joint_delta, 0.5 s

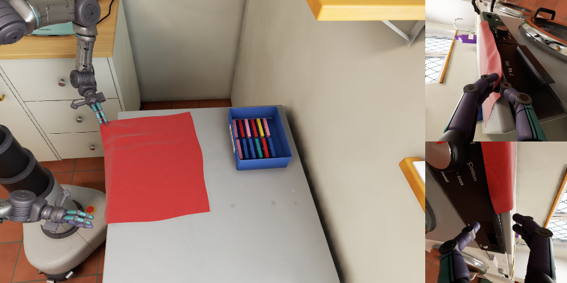R joints 53 12 62 72 -46 51 -50, 393 28 -13, 84 48 -26, 22 13 97, 41, tips 0 -26 96, 8 26 97, -8 26 97. L joints 148 106 -54 106 -107 61 -28, 165 268 7, 91 -33 -26, -24 9 -97, 0, tips 0 4 97, 8 -2 98, -8 -3 99. Torso joints 406. Camera 786 -18 776, -32 48 -81, 78 62 6

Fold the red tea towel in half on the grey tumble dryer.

R504405510346515426535498t500502500i500498500m500498500 Lt500480487i500516490m500518490
